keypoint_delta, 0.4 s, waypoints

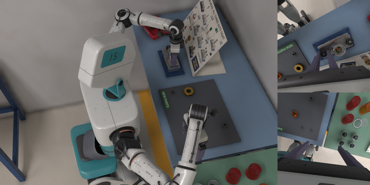R 173 1253 631, 0 100 0, 32 0 -95, 128. L 138 1357 1201, 0 100 0, 10 0 100, 28. Base. Camera 1425, -4 81 59, 100 4 0

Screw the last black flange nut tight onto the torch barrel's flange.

R500500500 L500499500501500516499500486 B500500500
